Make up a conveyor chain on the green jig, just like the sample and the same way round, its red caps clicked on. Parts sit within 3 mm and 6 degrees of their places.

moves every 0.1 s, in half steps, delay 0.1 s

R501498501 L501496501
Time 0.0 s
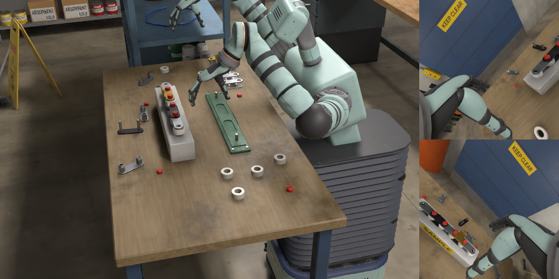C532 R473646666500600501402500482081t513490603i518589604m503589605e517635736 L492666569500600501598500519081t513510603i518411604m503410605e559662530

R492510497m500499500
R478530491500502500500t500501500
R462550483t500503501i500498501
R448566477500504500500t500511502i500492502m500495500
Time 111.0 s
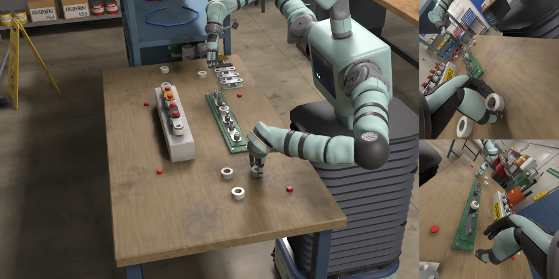C532 R494700707499600501472500404031t513518604i520561605m505561605e559644770 L525729571501600501520501402034t513484605i520438606m505438605e590674512

Lt501487497i499505498m500505498
Lt501482496i499508498m500507497
hold
L500494503i499508499m500507498
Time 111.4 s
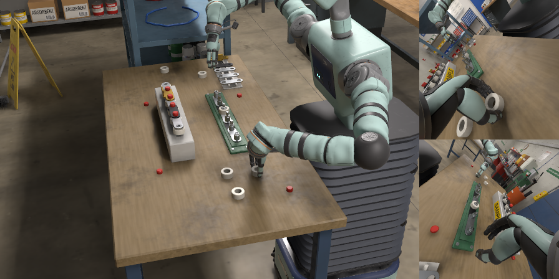C532 R494700707499600501472500404031t513518604i520561605m505561605e559644770 L525729571501600501520501402031t513483604i520439605m505439605e590674512

L498474516499504499500
L493456531497510500500
L487452559496518501500e440496518
L479456586494526500500
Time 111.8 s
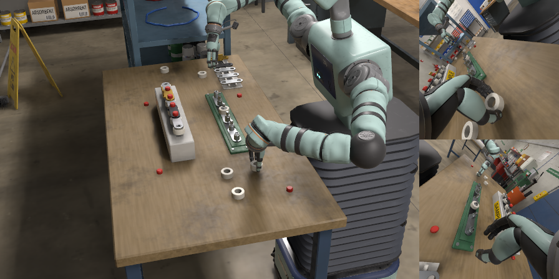C532 R494699707499600501472500404031t513518604i520561605m505561605e559644770 L524725574501600500517499401031t512482604i520439605m506439605e587673512

L474460598494528500500
L474464601494530500500
L477466601494532500500
L477470601494530503500
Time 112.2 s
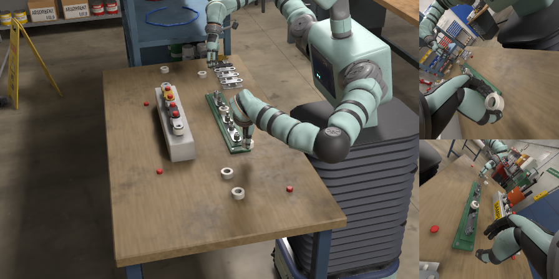C532 R494700707499600501472500404031t513518604i520561605m505561605e559644770 L518716594501600495496495400031t512482604i520439605m506439605e565674522

L479472603494530503500
L479472603494530503500
L477476596496528504500
L479482586496526504500
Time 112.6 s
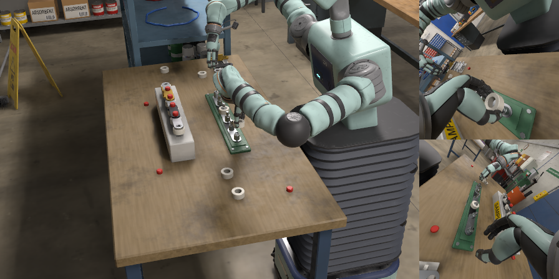C532 R494700707499600501472500404031t513518604i520561605m505561605e559644770 L512711617499599489472489404031t512482604i520439605m506439605e544672540

L482486577497524503500t502485497i499509498
L487492570497522503500
L490498559498518504500
L490504548498516504500
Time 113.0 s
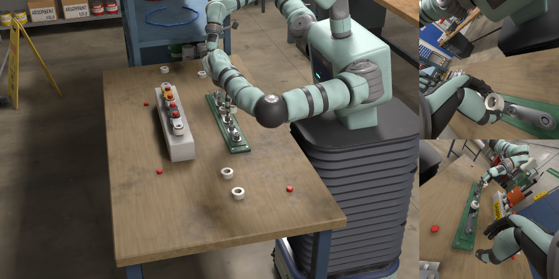C532 R494700707499600501472500404031t513518604i520561605m505561605e559644770 L507708635495599486455485412031t513482604i520439605m506439605e533669559

L493508537500512503500
L496512528500508503500
L498512516
L500510506501502501500
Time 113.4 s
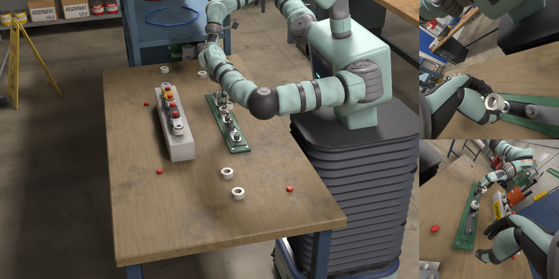C532 R494700707499600500472500404031t513518604i520561605m505561605e559644770 L505710644492599485447483417031t513483604i520439605m506439605e530670570

hold
L501500499
hold
hold
